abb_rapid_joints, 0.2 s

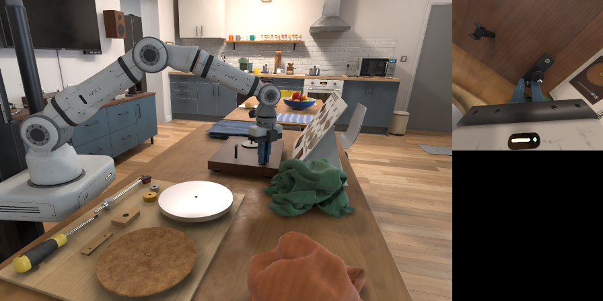R joints -8 51 63 0 66 -115, 741 99 62, 0 0 -100, 83 55 0, 13. Torso joints 405. Base. Camera 649 -790 401, -4 94 -33, 100 5 2
MoveAbsJ [-8.4,50.7,62.9,-0.1,66.4,-115.2], vmax, fine, tool0;
g_MoveTo 13.0;
Set_torso [405.0];
Set_base [0.0,0.0,0.0];

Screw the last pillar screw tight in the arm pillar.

MoveAbsJ [-8.4,50.8,62.7,-0.1,66.5,-115.1], vmax, fine, tool0;
g_MoveTo 6.0;
